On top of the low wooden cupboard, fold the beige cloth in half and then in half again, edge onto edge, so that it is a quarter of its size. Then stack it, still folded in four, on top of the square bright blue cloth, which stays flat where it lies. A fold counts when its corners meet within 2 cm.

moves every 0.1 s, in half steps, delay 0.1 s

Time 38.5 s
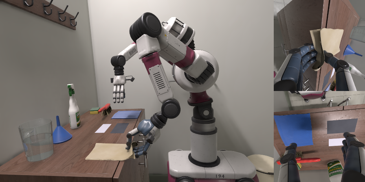C508 R475544518500600500486500401126t500425645i523574647m500574647r477574647e530453565 L492579415430571510430430510005t500512645i523487646m500489646r477487646e514462424

Lt500495499
Lm500504499
Lt500496499m500504499
hold
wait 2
L495490503498502487500
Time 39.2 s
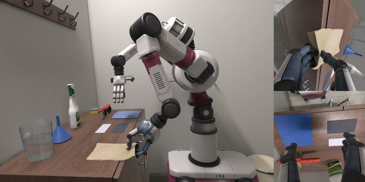C508 R475544518500600500486500401126t500425645i523574647m500574647r477574647e530453565 L492579415430571510430430510001t500509644i523487646m500491646r477487646e514462424

L489480504497502473500
L481470505495502459500
L479470504495500448500e537428579
L477472502493500448500e536442561
L474476500490500452500e511474569
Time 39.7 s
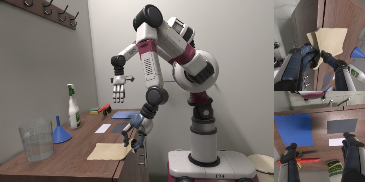C508 R475544518500600500486500401126t500425645i523574647m500574647r477574647e530453565 L489574416452587509414451512001t500509644i523487646m500491646r477487646e518449438

L470480499490500454500e466518614
L467486500491500448500e436558645
L466492506492498442500e431588632
L464496506492498440500e436602601
L461500505492498442500
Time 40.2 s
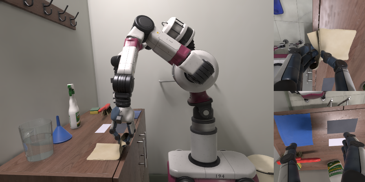C508 R475545519500600500486500401126t500425645i523574647m500574647r477574647e530453565 L482570416495600501401494515001t500509644i523487646m500490646r477487646e510456466

L454504508491500444500
L446508509494500452500
L437512510496498465500
L440518506
L452520506501500504500
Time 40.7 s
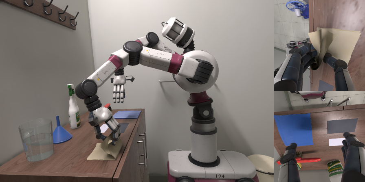C508 R475544518500600500486500401126t500425645i523574647m500574647r477574647e530453565 L468571418540591494410541513001t500509644i523487646m500490647r477487646e496484470

L467518504505500519500
L477514504504500525500
L486510502502500523500
L492504501502500513500
L498500500
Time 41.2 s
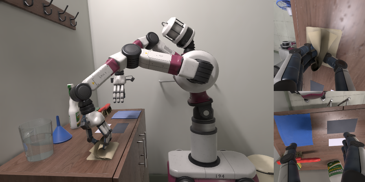C508 R475544518500600500486500401126t500425645i523574647m500574647r477574647e530453565 L461575419528596496405528514001t500509644i523487646m500490647r477487646e497483470

hold
hold
hold
L494500501501500508500t500513501i500495501m500491500r500495501
L489500502503498519500t500521501i500489501m500482500r500489501
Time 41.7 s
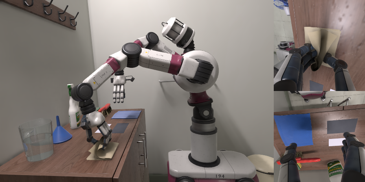C508 R475544518500600500486500401126t500425645i523574647m500574647r477574647e530453565 L461575419526597497404526514001t500509644i523487646m500490647r477487646e497482470

L487498502502498523500t500521500
L487498502503500521500t500511500m500490500r500493500
L483498503503500519500t500503500m500498500
L480498501503500517500t500499500
L477498502502500514500
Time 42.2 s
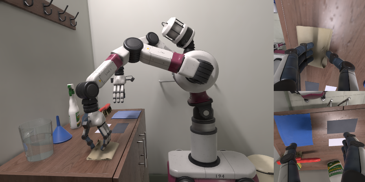C508 R475544518500600500486500401126t500425645i523574647m500574647r477574647e530453565 L456575420506600499401507514034t500527645i523476647m500475647r477477647e499475469

L475500504502500514500m500501500
L473500503502500513500t500499500
L473498503502500513500
L475496504502500513500e500500500
L475494504502500511500e502498500
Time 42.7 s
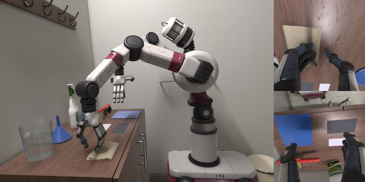C508 R475544518500600500486500401126t500425645i523574647m500574647r477574647e530453565 L449574421496600501401496514033t500526645i523476647m500476647r477476647e500474468

L475488504501500508500
L477480504501500506500
L491462503
L514452500
L544462502499500496500
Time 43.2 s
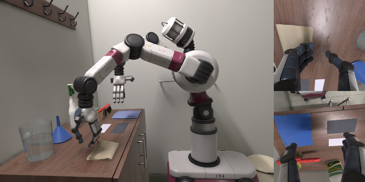C508 R475544518500600500486500401126t500425645i523574647m500574647r477574647e530453565 L446567422490600502401490514033t500526645i523476647m500476647r477476647e502470468

L567480501498500487500
L568492504498500486500
L556498504498500487500
L534500502
hold
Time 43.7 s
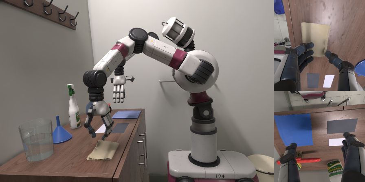C508 R475544518500600500486500401126t500425645i523574647m500574647r477574647e530453565 L460564422499600500401499514032t500526645i523476647m500476647r477476647e506464473

L502500500500500498500
hold
L500500500
L499508506
L501522516
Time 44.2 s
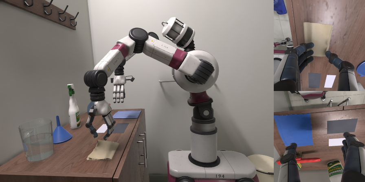C508 R475544518500600500486500401126t500425645i523574647m500574647r477574647e530453565 L460565423500600500401500514032t500526645i523476647m500476647r477476647e506464473

L502534525500498498500
L503540527
L502538523500498500500
L502532514
L499526506e493518507
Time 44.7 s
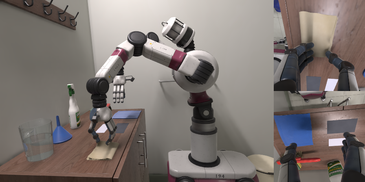C508 R475544518500600500486500401126t500425645i523574647m500574647r477574647e530453565 L461573428500600500401500512032t500526645i523476647m500476647r477476647e504468476

L500526502
L500520500
hold
hold
L502502500i500499500
L517502497
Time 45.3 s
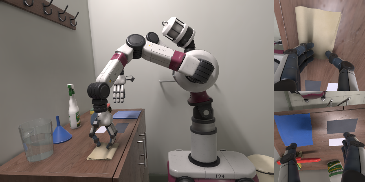C508 R475544518500600500486500401126t500425645i523574647m500574647r477574647e530453565 L461577429500600500401500512032t500526645i523477647m500476646r477476647e503471476

L534502492
L547502488i500498500
L553502487500502500500
L553502487
L553504489
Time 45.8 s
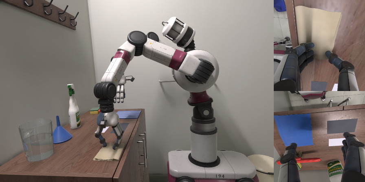C508 R475544518500600500486500401126t500425645i523574647m500574647r477574647e530453565 L470577427500600500401500513031t500526645i523477646m500477646r477477647e505467475

L548504490i500497501
L542502491m500498501r500499500
L525502494
hold
L502502500m500498501
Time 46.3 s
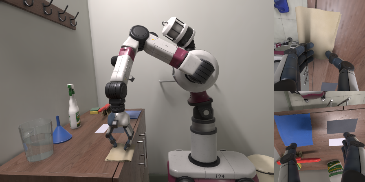C508 R475544518500600500486500401126t500425645i523574647m500574647r477574647e530453565 L480578424500600500401500513032t500526645i523476647m500476647r477476647e507462472

hold
hold
L509476497501502508500t500509500i500489500m500489500r500492500
L517456495503502521500t500520499i500478499m500478499r500483500
L529452485504500535500t500518500i500482499m500481499
L537466476507500544500t500511500i500491500m500491500
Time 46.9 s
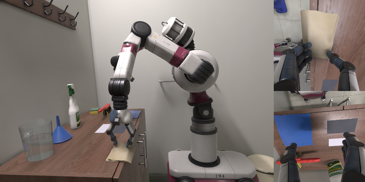C508 R475544518500600500486500401126t500425645i523574647m500574647r477574647e530453565 L483572423490599501402490514055t500536645i523463647m500463647r477466647e515450464

L537478474507500544500i500499500m500499500e600420318
L538490480506502536500e576460363
L536494482505502531500e532492434
L530496479505500531500i500501500e500508474
L526502476504500535500e485522471
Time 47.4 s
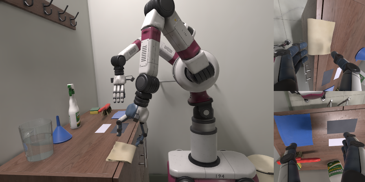C508 R475544518500600500486500401126t500425645i523574647m500574647r477574647e530453565 L491568419460591507410459513067t500543645i523458646m500458647r477459647e530439436

L524518478504500537500
L519536481502500533500
L510554490502500525500
L498562498501500518500
L488556500500500512500
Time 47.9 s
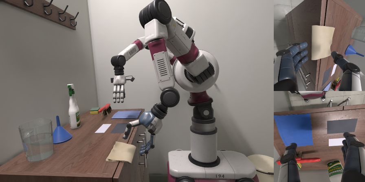C508 R475544518500600500486500401126t500425645i523574647m500574647r477574647e530453565 L495574414436576509425435511067t500543645i523459646m500458647r477459647e523452422

L477542502501500508500
L468522507
L462508508502500502500
L462502508
L469500505
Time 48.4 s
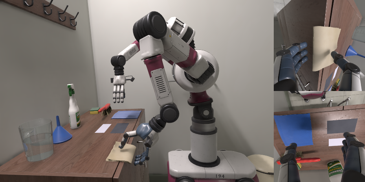C508 R475544518500600500486500401126t500425645i523574647m500574647r477574647e530453565 L489583415431571510429430510067t500543645i523459646m500458647r477459647e517463416

L484500501
hold
hold
L506492499t500498500i500503500m500502500r500503500
L512484500t500489500i500511500m500511500r500511500
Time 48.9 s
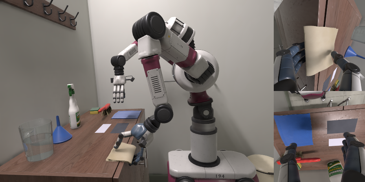C508 R475544518500600500486500401126t500425645i523574647m500574647r477574647e530453565 L485583415431571510430430510067t500543645i523459646m500458647r477459647e517462417

L512484500t500488500i500512500m500512500r500512500
L511490498t500488500i500512500m500512500r500512500
L509494497t500488500i500512500m500512500r500512500
L511494498t500488500i500512500m500512500r500512500
L513492498t500487500i500512500m500513500r500512500
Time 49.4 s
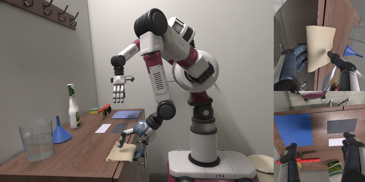C508 R475544518500600500486500401126t500425645i523574647m500574647r477574647e530453565 L488580415430571510430430510041t500530645i523472647m500472647r477473647e518460418

L511492498t500497499i500501499m500502499r500501499
L508496499t500494498i500503499m500503499r500503499
L506498499t500499500i500501500m500501500r500501500
Lt500495499i500503500m500504500r500504500
Lt500495499i500503500
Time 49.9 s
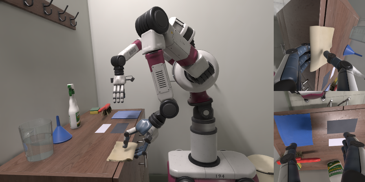C508 R475544518500600500486500401126t500425645i523574647m500574647r477574647e530453565 L490578415431571510430430510021t500520644i523481646m500481646r477482646e520459417

Lt500498500i500502500
L500500500i500501500
Lt500497500i500502500m500502500r500502500
Lt500497500
Lm500502500
Lt500497500i500502500m500502500r500502500
Lm500502499
Lt500497500m500503499
Li500501500
Lt500497500m500502500
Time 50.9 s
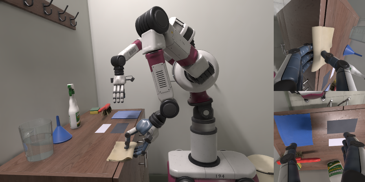C508 R475544518500600500486500401126t500425645i523574647m500574647r477574647e530453565 L490578414430571510430430510008t500513644i523486646m500487646r477487646e520458417

Lt500497500m500502500
Lt500497500m500502500
Lt500496500m500502500
Lt500496499m500503499
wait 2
R503492517 L496482501
R506482538 L492462501
R509470564 L489450504
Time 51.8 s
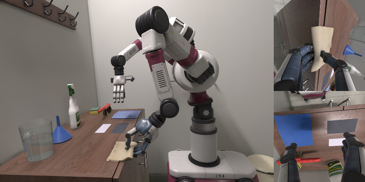C508 R475543520500600500486500401126t500425645i523574647m500574647r477574647e531451568 L490576414430571510430430510002t500509644i523487646m500489646r477487646e522455419

R512464581 L489448506
R511458589 L482442509500508502500e519452552
R513458591 L478434512499516506500e506460572
R514458594 L475428518501520508500e500466581
R514458596 L472426522503522509500e500472581
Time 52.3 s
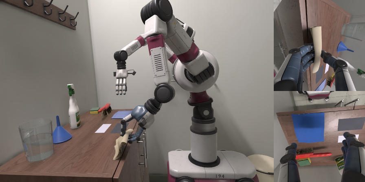C508 R478534539499600500486499401126t500425645i523574647m500574647r477574647e538444582 L486562416430570513431429514002t500509644i523487646m500489646r477487646e526445430

R512456593 L474436520503520507500e498482571
R513456591 L479454515501514504500e495492554
R511460587 L488476508502508502500e495498530
R510462581
R510472561
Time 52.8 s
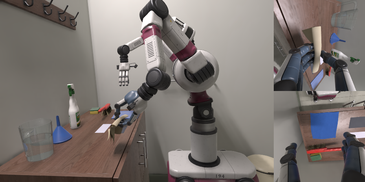C508 R481523564499600499486499401126t500425645i523574647m500574647r477574647e548439599 L480548421430567525437425523002t500509644i523487646m500489646r477487646e525441446

R506482538
R503492517
hold
hold
hold
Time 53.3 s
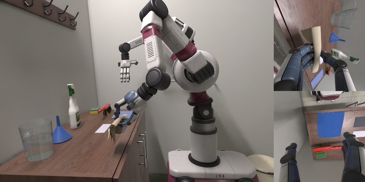C508 R483519573500600500486500401126t500425645i523574647m500574647r477574647e552439605 L480548421429566525438425522002t500509644i523487646m500489646r477487646e525441446

hold
L493500505503512505500
L486500512507528509500
R498500500 L477502518510544512500
L472502524513554517500e481536436
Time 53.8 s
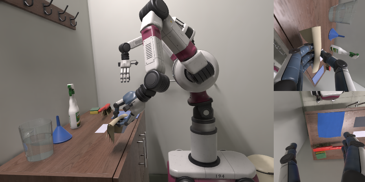C508 R482519573500600500486500401126t500425645i523574647m500574647r477574647e552439604 L478548423432561540446421530002t500509644i523487646m500489646r477487646e524443439

L469502529515560517500
L470502535515562517500
L471500550515562517500
L472500566516562515500e465548482
L473502587515558509500e459546505
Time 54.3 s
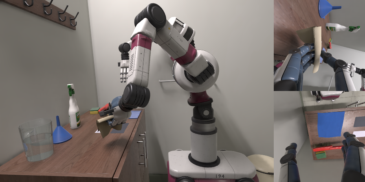C508 R482519573500600500486500401126t500425645i523574647m500574647r477574647e552439604 L471548434454546576475411539002t500509644i523487646m500489646r477487646e519453427

L476502601513554504500e459538525
L481500610514550502500e462534534
L485500613514548502500e460536542
L489502614511544504500e465530549
L495504613510538504500e468526553
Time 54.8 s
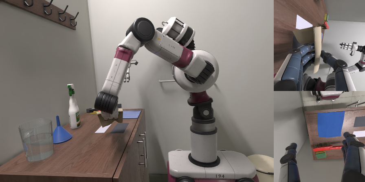C508 R482519573500600500486500401126t500425645i523574647m500574647r477574647e552439604 L467548461494535594497406534002t500509644i523487646m500489646r477487646e509463434

L501504612506524501500e482506560
L507502613502510500500e493492562
L515502612498504502500e503480563
L518506611e504484562
L516506610498502500500e506486562
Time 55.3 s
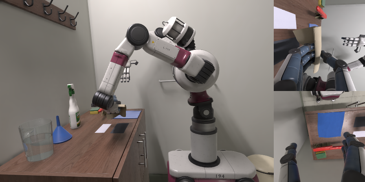C508 R482519573500600500486500401126t500425645i523574647m500574647r477574647e552439604 L469549494509532594503405532002t500509644i523487646m500489646r477487646e505463453

R500500500 L517504613498502500500e507488564
L520502611e509490564
L518502611498502502500e509496566
L518506611e511496565
L517504613498502500500e512500563
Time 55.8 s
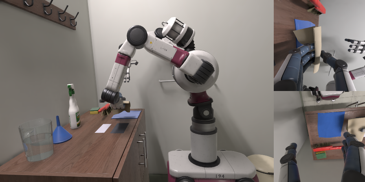C508 R482519573500600500486500401126t500425645i523574647m500574647r477574647e552439604 L474551523511534593504406534002t500509644i523487646m500489646r477487646e507462470

L519504611498502500500e512504561
L518506611498502500500e514504559
L515506612498502500500e509508544
L516502610500502502500e503512531
L517502602500502502500e496514513
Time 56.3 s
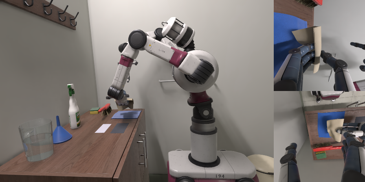C508 R482519573500600500486500401126t500425645i523574647m500574647r477574647e552439604 L478552550513535593505406535002t500509644i523487646m500489646r477487646e509463481

L515502592e491518505
L507504564498500500500e491516503
L504500537e495506495
hold
hold
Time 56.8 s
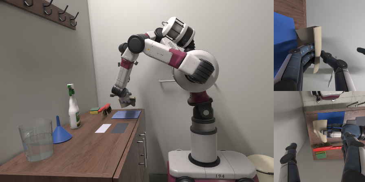C508 R483519573500600500486500401126t500425645i523574647m500574647r477574647e552439604 L481552567514536592506407536002t500509644i523487646m500489646r477487646e508466484

hold
hold
L500500500
hold
hold
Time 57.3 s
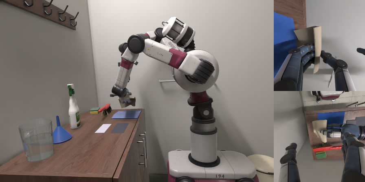C508 R483519573500600500486500401126t500425645i523574647m500574647r477574647e552439604 L481552567514536592506407536002t500509644i523487646m500489646r477487646e507466483

hold
hold
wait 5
L500502500
L500520500500502500500
L500538498500504500500
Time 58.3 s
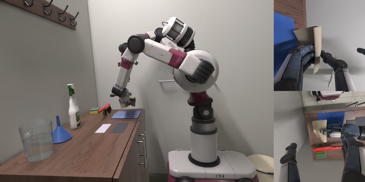C508 R482519573500600500486500401126t500425645i523574647m500574647r477574647e552439604 L481553567514536592506407536002t500509644i523487646m500489646r477487646e507467483

L498544489498504500500
L497538481494502501500
L497532479487500502500
L497530479481500503500
L496528479479500504500e504492501
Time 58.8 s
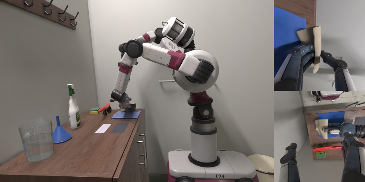C508 R483519573500600500486500401126t500425645i523574647m500574647r477574647e552439604 L481563564516542590507409541002t500509644i523487646m500489646r477487646e505472484

L494528477477498504500e504490499
L495526473477500504500
L495522469477500504500e508486501
L497518469479500503500e507486497
L495514469481500503500e508488503
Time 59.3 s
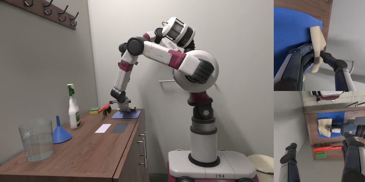C508 R483519573500600500486500401126t500425645i523574647m500574647r477574647e552439604 L479570557514559580510419558002t500509644i523487646m500489646r477487646e506469484

L495512469481500503500e511484506
L495508471481500503500e513480504
L497506473481500503500e510484502
L496504477485500504500e508488501
L496502487491500503500e508490503
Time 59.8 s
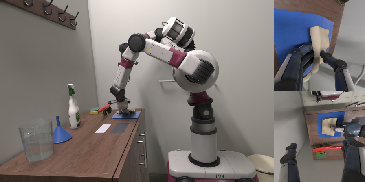C508 R482519573500600500486500401126t500425645i523574647m500574647r477574647e552439604 L478573549512571569512430570002t500509644i523487646m500489646r477487646e508466484

Le504496503
Lm500503499
L500500500
hold
Lt500508501i500499501m500496501r500498501
L500496500t500519501i500490501m500486501r500490501
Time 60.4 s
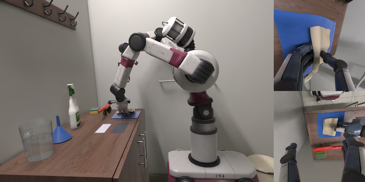C508 R482519573500600500486500401126t500425645i523574647m500574647r477574647e552439604 L478573547511573567512432572003t500509644i523487646m500489646r477487646e509465485

L500494498t500529500i500484500m500478500r500483500
L499492496t500520500i500485500m500483500
L499492494t500510500m500491500
L496492485t500502500m500498500
L496492475
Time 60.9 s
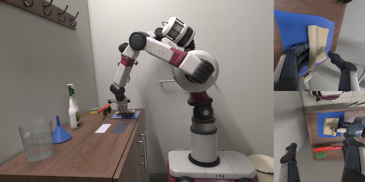C508 R482519573500600500486500401126t500425645i523574647m500574647r477574647e552439604 L477571546511573567512432572045t500533645i523471647m500470647r477471646e510463484

L496494467t500499500
L494494464
L494490462
L494480462
L496464467496500499500
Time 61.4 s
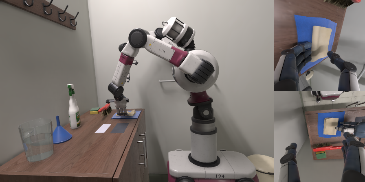C508 R482519573500600500486500401126t500425645i523574647m500574647r477574647e552439604 L476568537511573568512432572044t500532645i523470647m500470647r477470646e510460478

L494448475494500499500
L497442483494502501500
L498446489494502501500
L499466494494500499500
L500486500
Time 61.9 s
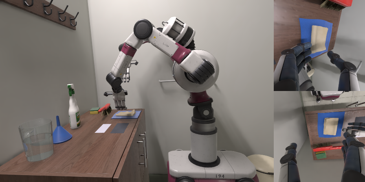C508 R482519573500600500486500401126t500425645i523574647m500574647r477574647e552439604 L475556532511576564513435575044t500532645i523470647m500470647r477470646e518451479

hold
hold
hold
L508506522498502502500e506502521
L519512546496504501500e505506527
